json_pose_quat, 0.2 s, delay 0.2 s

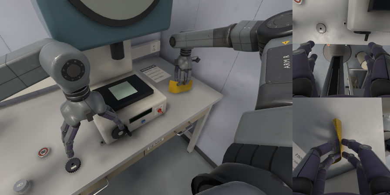R 591 -651 876, -8 3 -100, -91 40 8, 0, tips 22 -10 177, 22 8 177, -22 9 177, -22 -10 177. L 447 -69 992, 0 0 -100, 0 -100 0, 151, tips 22 88 176, 22 -88 176, -22 -88 176, -22 88 176. Camera 118 -49 1415, 60 -43 -67, -58 -82 0
{"right": {"position": [0.591, -0.651, 0.876], "rotation": [0.024, 0.545, -0.837, -0.035], "gripper": 0.000, "thumb": [0.022, -0.010, 0.177], "index": [0.022, 0.008, 0.177], "middle": [-0.022, 0.009, 0.177], "ring": [-0.022, -0.010, 0.177]}, "left": {"position": [0.447, -0.069, 0.992], "rotation": [0.000, -1.000, 0.000, 0.000], "gripper": 0.151, "thumb": [0.022, 0.088, 0.176], "index": [0.022, -0.088, 0.176], "middle": [-0.022, -0.088, 0.176], "ring": [-0.022, 0.088, 0.176]}}

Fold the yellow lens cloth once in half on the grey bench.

{"right": {"position": [0.555, -0.635, 0.858], "rotation": [-0.007, 0.546, -0.838, 0.011], "thumb": [0.022, 0.000, 0.173], "index": [0.022, -0.006, 0.171], "middle": [-0.022, -0.003, 0.172], "ring": [-0.022, 0.003, 0.172]}}
